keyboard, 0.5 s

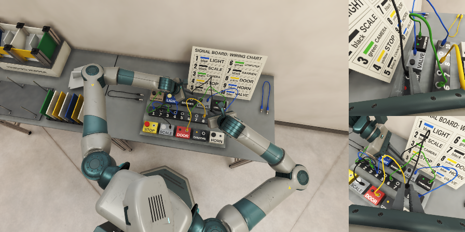R 193 953 372, -15 82 56, 97 0 26, 12. L 108 1061 529, 61 78 16, 26 0 -97, 13. Base. Camera 1157, 0 94 35, 100 0 0

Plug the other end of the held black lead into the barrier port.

R> x12 L> d3 f16 w1 x13
